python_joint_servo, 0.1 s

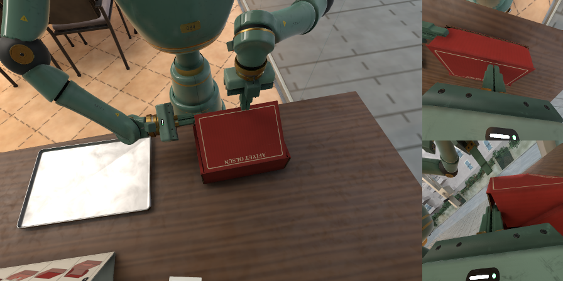R joints 49 34 -113 73 -131 -63 58, 351 -52 938, 13 99 0, 90 -12 -43, 2. L joints 45 18 -59 99 96 -133 104, 402 73 1004, 0 0 -100, 13 99 0, 1. Torso joints 486. Base. Camera 750 -112 1482, -49 11 -86, 31 95 -5
right.servo_j([0.856, 0.600, -1.973, 1.267, -2.294, -1.099, 1.008])
right.gripper.move(0.002)
left.servo_j([0.789, 0.316, -1.033, 1.732, 1.671, -2.323, 1.817])
left.gripper.move(0.001)
torso.move(0.486)
base.move(0.000, 0.000, 0.000)

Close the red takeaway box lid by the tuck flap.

right.servo_j([0.855, 0.599, -1.971, 1.264, -2.297, -1.100, 0.994])
right.gripper.move(0.003)
left.servo_j([0.786, 0.312, -1.033, 1.727, 1.664, -2.319, 1.811])
left.gripper.move(0.005)
